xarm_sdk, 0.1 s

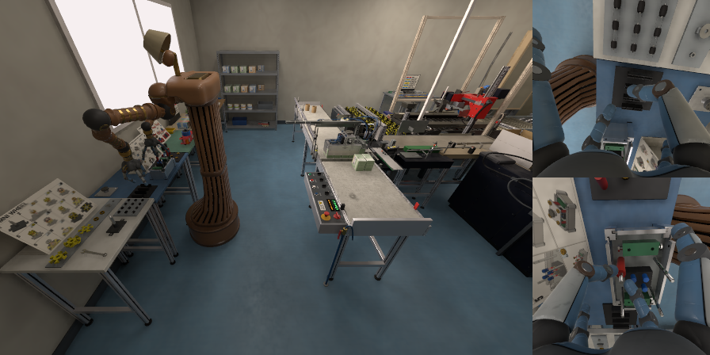R 445 -52 171, 0 2 -100, -70 72 2, 22, tips 0 -21 178, 116 0 177, 0 21 179, -116 0 177. L 386 388 196, 0 0 -100, 61 79 0, 37, tips 0 28 178, 146 0 158, 0 -28 179, -146 0 157. Base. Camera -602 1650 1101, -1 -82 -58, -100 1 0
right.set_servo_cartesian([445.0, -52.2, 171.2, 179.0, 0.7, -136.0])
right.set_gripper_position(97)
right.move_thumb(0.0, -21.2, 178.3)
right.move_index(116.1, 0.3, 177.0)
right.move_middle(-0.4, 20.6, 178.7)
right.move_ring(-116.1, -0.1, 177.0)
left.set_servo_cartesian([385.8, 387.6, 195.5, -180.0, 0.1, 142.5])
left.set_gripper_position(160)
left.move_thumb(0.0, 28.3, 178.3)
left.move_index(145.7, 0.0, 157.7)
left.move_middle(-0.3, -28.2, 178.6)
left.move_ring(-146.1, 0.0, 157.3)
base.move(0.0, 0.0, 0.0)

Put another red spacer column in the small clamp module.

right.set_servo_cartesian([447.9, -70.0, 201.7, 179.1, 0.5, -136.0])
right.set_gripper_position(131)
right.move_thumb(0.0, -24.2, 178.3)
right.move_index(136.1, 0.3, 166.1)
right.move_middle(-0.4, 24.9, 178.9)
right.move_ring(-136.1, -0.1, 166.0)
left.set_servo_cartesian([385.4, 387.7, 195.4, -180.0, 0.1, 142.5])
left.set_gripper_position(161)
left.move_thumb(0.0, 27.5, 178.3)
left.move_index(145.5, 0.0, 158.4)
left.move_middle(-0.3, -27.6, 178.6)
left.move_ring(-146.0, 0.0, 157.5)
base.move(-0.1, 0.0, 0.0)
